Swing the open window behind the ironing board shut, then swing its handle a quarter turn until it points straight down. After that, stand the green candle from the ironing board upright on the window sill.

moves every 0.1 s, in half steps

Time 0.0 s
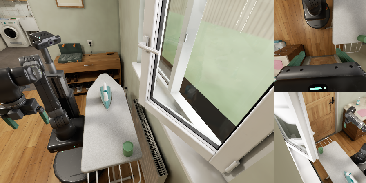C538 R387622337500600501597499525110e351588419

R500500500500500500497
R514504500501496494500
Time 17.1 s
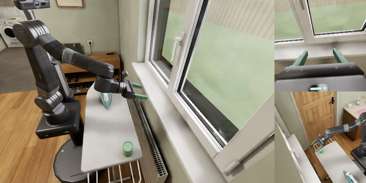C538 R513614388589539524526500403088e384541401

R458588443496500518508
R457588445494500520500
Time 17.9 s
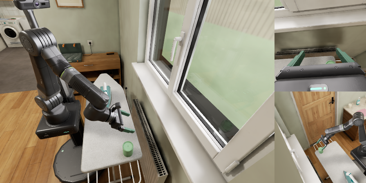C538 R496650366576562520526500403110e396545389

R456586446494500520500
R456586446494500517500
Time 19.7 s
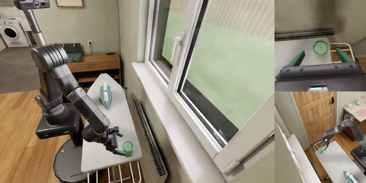C538 R487684350562577516526500403110e411557374

R536584506498502499500
R537572509
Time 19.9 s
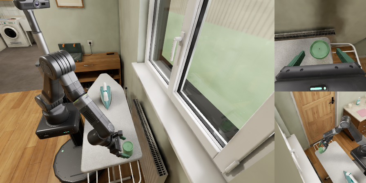C538 R491694351562577515525499403110e418563371

R531552510
R522532507
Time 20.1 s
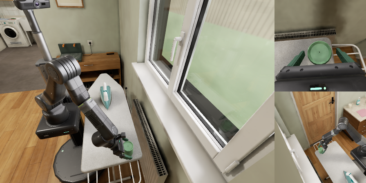C538 R494697352562577515525499403110e424567370

R514520504
R506508501
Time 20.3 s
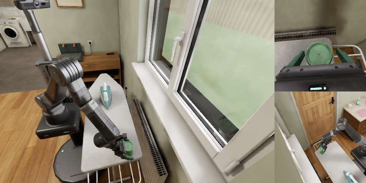C538 R496700352562577515525499403110e426569369

hold
hold
R499496502500500500460
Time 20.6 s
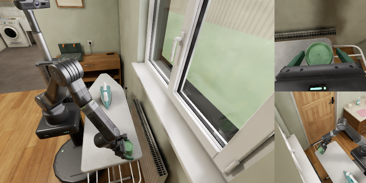C538 R496700352562577515525499403110e426570369

R499498502500500500460
R498498503500500500460
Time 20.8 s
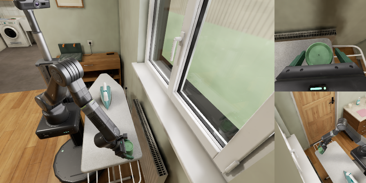C538 R496700352562577515525499403102e426570369

R496498502500500500460
R497498501500500500460
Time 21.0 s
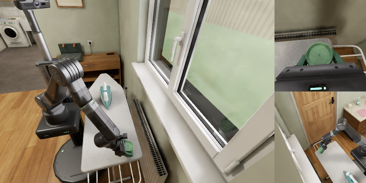C538 R496700352562577515525499403070e426570369

R497498501500500500460
R497498501500500500460
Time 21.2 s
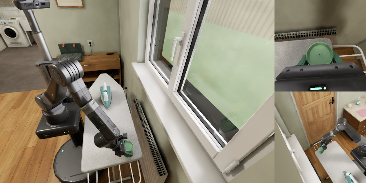C538 R496700352562577515525499403066e426570369

R497498501500500500490
R497498501500500500490
R497498501500500500490
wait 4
R497482501
R498466499
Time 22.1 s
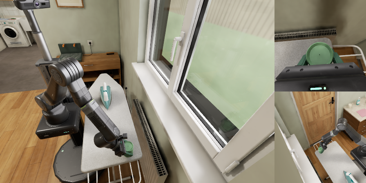C538 R496699352562577515525499403066e426569370

R499448502
R497440501
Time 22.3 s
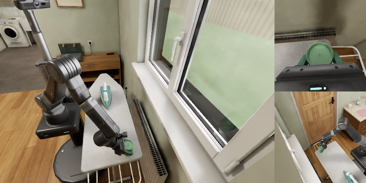C538 R496694352562577515525499403066e423566372

R497442501
R499454502
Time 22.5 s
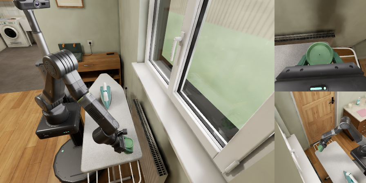C538 R496688352562577515525499403066e420562374

R499474502
R497490501
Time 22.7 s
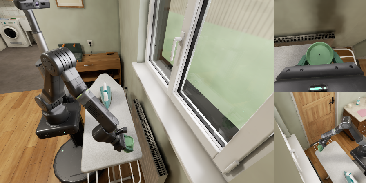C538 R496685352562577515525499403066e418561375

hold
hold
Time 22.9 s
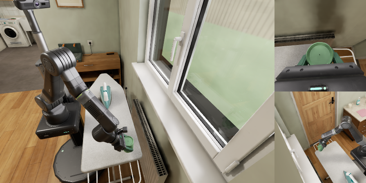C538 R496685352562577515525499403066e418561375

R511474512
R526448523
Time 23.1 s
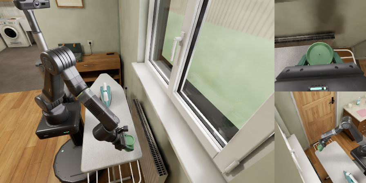C538 R497684353562577515525499403066e418560376

R540426534
R547414539499500497500
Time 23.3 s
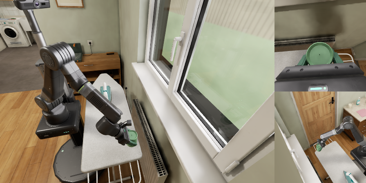C538 R501676356562577515525499403066e416557381

R553408543
R555408544
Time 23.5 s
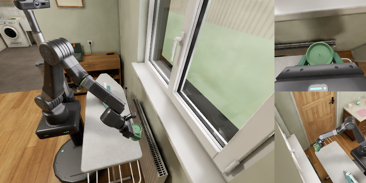C538 R509664362563576515525499403066e413555386

R558410546
R559414549
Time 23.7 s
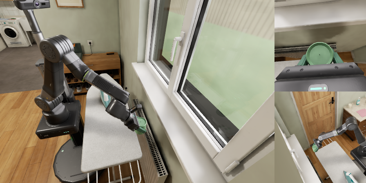C538 R515655367563577515525499403066e412553390

R564418552
R569424555
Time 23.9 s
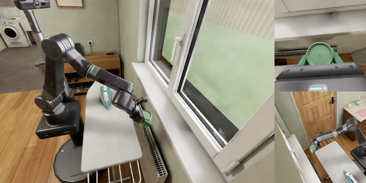C538 R522647372563576515525499403066e412552394

R575436557501498498500
R579448559
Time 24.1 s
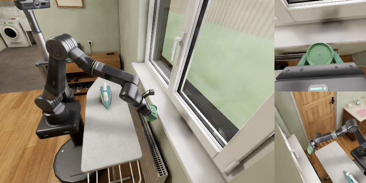C538 R529642377563576516525499403066e414553397

R584468562
R586486566
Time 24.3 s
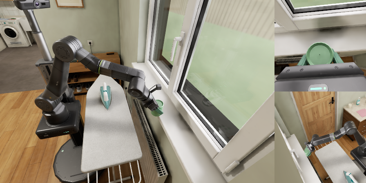C538 R538638384563576516526499403066e419556399

R587504569
R582518565
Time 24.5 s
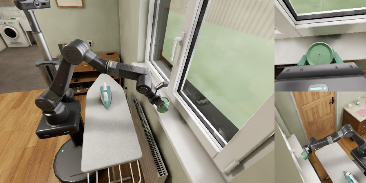C538 R550639393562577516526499403066e426561402

R558538546
R533550526
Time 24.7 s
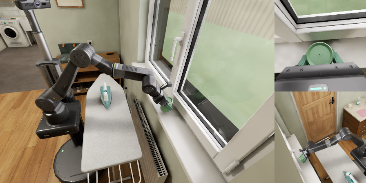C538 R555643397562577516526499403066e432566405

R511542509
R501528503
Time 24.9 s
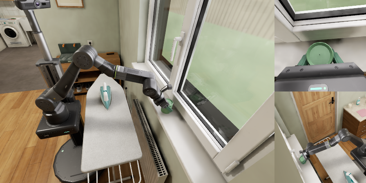C538 R557648398563576516526499403066e435568405

R497516501
R496512502
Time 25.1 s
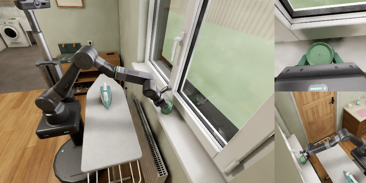C538 R557650398563576516526499403066e435569405

R497506501
hold
hold
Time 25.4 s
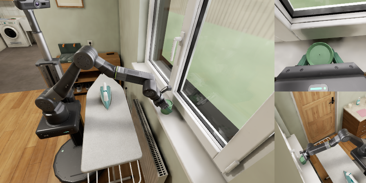C538 R557650398563576516526499403066e435569406

R497506501500500500540
R497506501501500498540
R497506501501500498540
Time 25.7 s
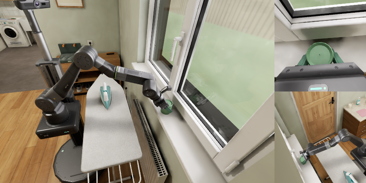C538 R557650398563576516526499403066e435569406

R497508501500500500540
R497508501500500500540
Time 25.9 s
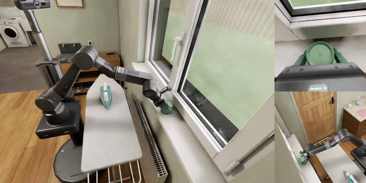C538 R557651399563576516526499403094e436569406

R498500499501500498527
hold
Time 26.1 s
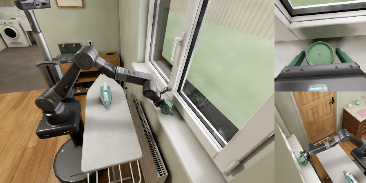C538 R557651399563576516526499403106e436569406

hold
R489486498
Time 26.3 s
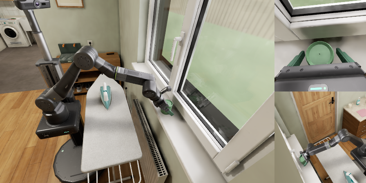C538 R557651398563576516526499403110e436569405

R474466496
R456446491498500499500
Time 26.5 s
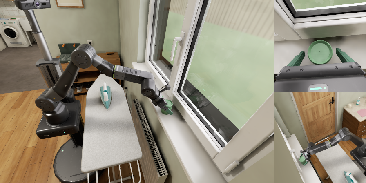C538 R554647398563576516526499403110e433567405

R442434487
R432436484
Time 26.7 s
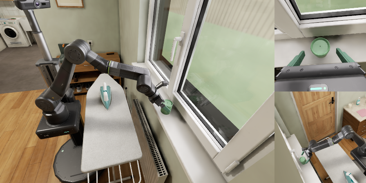C538 R547639396564576516526498403110e427561405

R427444480
R423454480
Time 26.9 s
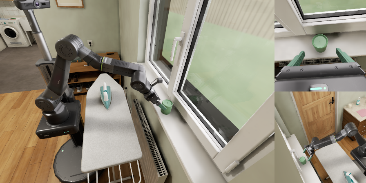C538 R539634394564575516526498403110e419556404

R419458478
R426464479
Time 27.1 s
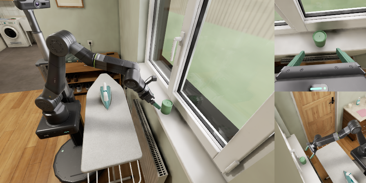C538 R531630392564575516526498403110e411551403

R437470484
R457482490
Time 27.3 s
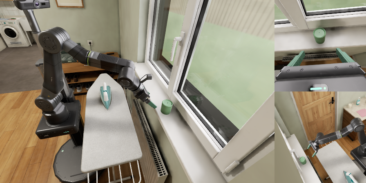C538 R526628390564575516526498403110e405548403

R480492494
hold
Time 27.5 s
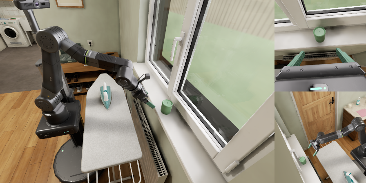C538 R524627390564576516526498403110e403547403

R500498500
hold
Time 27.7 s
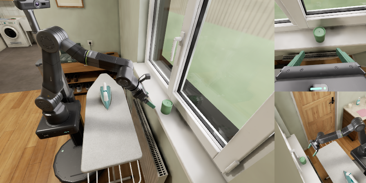C538 R524627390563576516526498403110e403547403

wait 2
R497498498
hold
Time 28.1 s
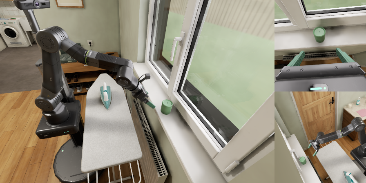C538 R524627390563576516526498403110e403547403

hold
R498498499
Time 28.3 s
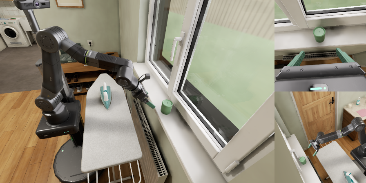C538 R524627390563576516526498403110e403547403

hold
hold
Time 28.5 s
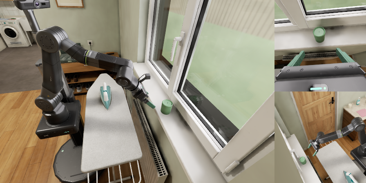C538 R524627389563576516526498403110e403547403

hold
hold
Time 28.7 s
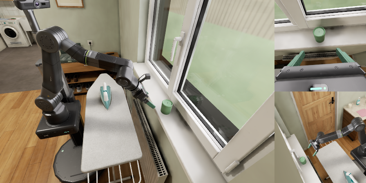C538 R524627389563576516526498403110e403547403

hold
hold
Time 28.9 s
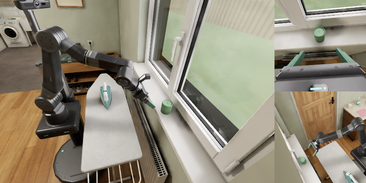C538 R524627389563576516526498403110e403547403

done
